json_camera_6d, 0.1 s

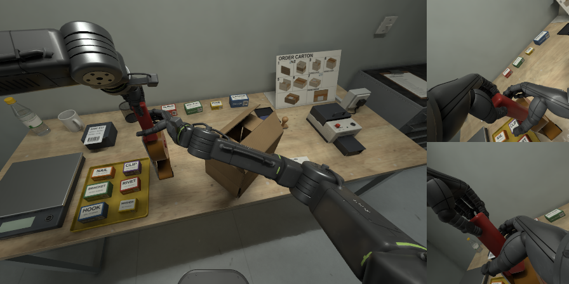R -205 -54 492, -99 14 9, -5 -76 65, 67, tips 12 0 105, 17 79 105, 3 79 105, -10 80 102, -24 80 90. L -195 -88 451, -4 66 75, 18 75 -64, 16, tips 13 -26 104, 16 -55 105, 3 -54 104, -11 -48 102, -23 -74 92. Base. Head 0 49. Camera 1536, 0 -66 -75
{"right": {"position": [-0.205, -0.054, 0.492], "rotation": [-0.158, -0.636, -0.755, -0.051, -0.759, 0.649], "gripper": 0.067, "thumb": [0.012, 0.000, 0.105], "index": [0.017, 0.079, 0.105], "middle": [0.003, 0.079, 0.105], "ring": [-0.010, 0.080, 0.102], "little": [-0.024, 0.080, 0.090]}, "left": {"position": [-0.195, -0.088, 0.451], "rotation": [0.983, -0.104, 0.149, 0.176, 0.748, -0.639], "gripper": 0.016, "thumb": [0.013, -0.026, 0.104], "index": [0.016, -0.055, 0.105], "middle": [0.003, -0.054, 0.104], "ring": [-0.011, -0.048, 0.102], "little": [-0.023, -0.074, 0.092]}, "base": [0.000, 0.000, 0.000], "head": [0.000, 0.849]}

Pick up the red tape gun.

{"right": {"position": [-0.215, -0.056, 0.492], "rotation": [-0.056, -0.660, -0.749, 0.023, -0.751, 0.660], "gripper": 0.066, "thumb": [0.012, 0.000, 0.104], "index": [0.018, 0.079, 0.105], "middle": [0.003, 0.079, 0.105], "ring": [-0.010, 0.080, 0.102], "little": [-0.023, 0.080, 0.090]}, "left": {"position": [-0.195, -0.089, 0.450], "rotation": [0.984, -0.103, 0.148, 0.175, 0.749, -0.639], "gripper": 0.001, "thumb": [0.015, -0.052, 0.092], "index": [0.017, -0.037, 0.098], "middle": [0.004, -0.043, 0.099], "ring": [-0.010, -0.048, 0.102], "little": [-0.023, -0.074, 0.092]}, "base": [0.000, 0.000, 0.000], "head": [-0.002, 0.849]}
